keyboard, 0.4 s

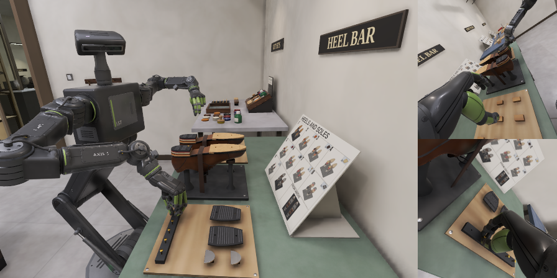R -130 446 605, -1 98 -19, 100 0 -9, 2, tips 15 38 124, 24 55 125, 7 55 126, -10 40 64, -21 39 58. L -79 253 1206, 9 94 -33, -24 34 91, 67, tips 15 -6 124, 24 -88 126, 7 -87 126, -10 -41 66, -22 -39 59. Base. Camera 1285, -1 32 95, 100 4 0

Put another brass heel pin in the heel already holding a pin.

R> r24 x2 L> x1
